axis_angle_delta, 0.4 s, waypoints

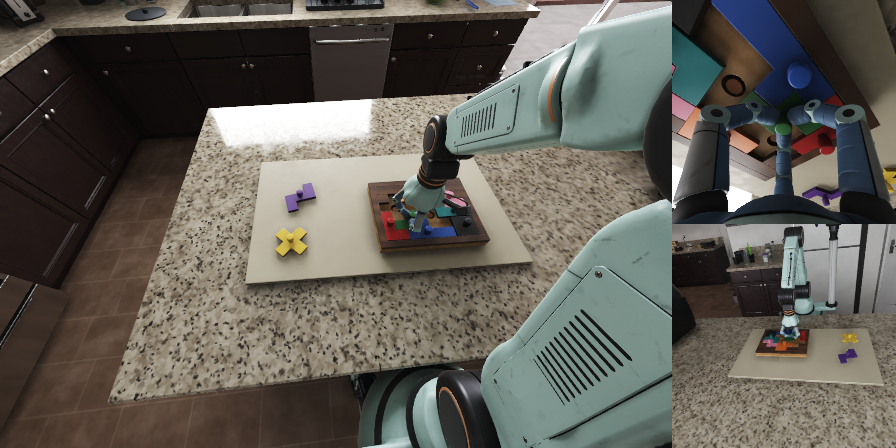R 362 -34 48, 0 0 -100, -25 97 0, 12, tips 0 -15 131, 12 6 132, -12 7 132. Base. Camera 44 202 554, 54 -6 -84, -11 -99 0

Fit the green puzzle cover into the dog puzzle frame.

position: -0.1 0.0 0.0; gripper: 1.7; thumb: 0.0 -0.3 0.0; index: 0.3 0.2 0.0; middle: -0.3 0.2 0.0
base: 0.0 0.0 0.0
